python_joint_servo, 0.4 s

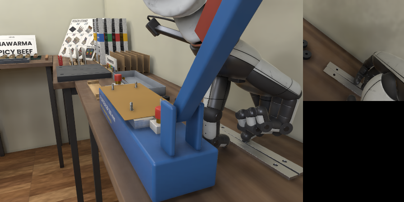R joints 27 19 87 11 50 -54, 690 -229 3, 0 -1 -100, 100 1 0, 16, tips 24 41 154, 24 93 156, 9 62 105, -14 57 93, -30 55 85. Torso joints 204. Base. Camera 411 -507 205, 37 88 -31, 92 -39 0
arm.servo_j([0.468, 0.325, 1.518, 0.187, 0.874, -0.940])
arm.gripper.move(0.016)
arm.move_thumb(0.024, 0.041, 0.154)
arm.move_index(0.024, 0.093, 0.156)
arm.move_middle(0.009, 0.062, 0.105)
arm.move_ring(-0.014, 0.057, 0.093)
arm.move_little(-0.030, 0.055, 0.085)
torso.move(0.204)
base.move(0.000, 0.000, 0.000)

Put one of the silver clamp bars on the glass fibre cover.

arm.servo_j([0.470, 0.318, 1.529, 0.190, 0.872, -0.945])
arm.move_thumb(0.024, 0.040, 0.154)
arm.move_index(0.023, 0.093, 0.156)
arm.move_ring(-0.014, 0.057, 0.094)
arm.move_little(-0.029, 0.056, 0.084)
